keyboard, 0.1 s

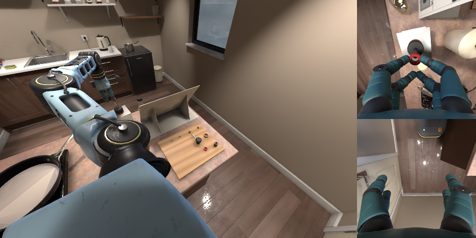R 495 297 -57, 0 100 0, -53 0 85, 112, tips 19 -66 131, 19 66 131, -19 66 131, -19 -66 131. L -405 416 582, 0 100 0, 49 0 -87, 18, tips 19 14 131, 19 -20 132, -19 -6 130, -19 6 130. Base. Head 58 45. Camera 1582, 0 71 71, 100 0 0

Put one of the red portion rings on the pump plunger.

L> f2 s1 x15
